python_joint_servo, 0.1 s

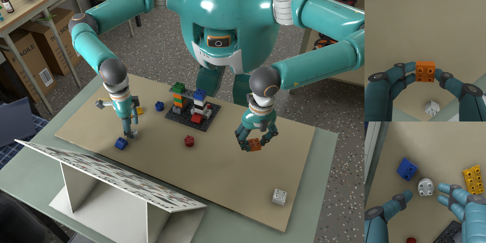R joints 103 55 -65 90 88 -94 -148, 558 -148 53, 0 0 -100, -90 -44 0, 43, tips 0 -31 145, 12 30 146, -12 29 146. L joints 112 77 -82 106 99 -83 -6, 506 241 74, 0 0 -100, -50 87 0, 27, tips 0 22 145, 12 -22 146, -12 -22 147. Torso joints 382. Base. Camera 1056 305 784, -59 -31 -75, -38 92 -8
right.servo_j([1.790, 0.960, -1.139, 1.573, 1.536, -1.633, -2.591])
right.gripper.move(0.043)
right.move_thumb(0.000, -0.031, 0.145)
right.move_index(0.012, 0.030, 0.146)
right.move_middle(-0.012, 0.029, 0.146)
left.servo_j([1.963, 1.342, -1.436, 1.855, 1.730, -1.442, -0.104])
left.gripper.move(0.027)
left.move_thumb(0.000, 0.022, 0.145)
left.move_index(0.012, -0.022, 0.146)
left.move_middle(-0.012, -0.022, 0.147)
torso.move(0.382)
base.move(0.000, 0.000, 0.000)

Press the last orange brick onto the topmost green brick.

right.servo_j([1.800, 0.964, -1.161, 1.573, 1.546, -1.619, -2.591])
right.move_middle(-0.012, 0.028, 0.146)
left.servo_j([2.027, 1.312, -1.456, 1.901, 1.760, -1.453, -0.082])
left.gripper.move(0.012)
left.move_thumb(0.000, 0.012, 0.141)
left.move_index(0.012, -0.014, 0.144)
left.move_middle(-0.012, -0.013, 0.144)
torso.move(0.383)
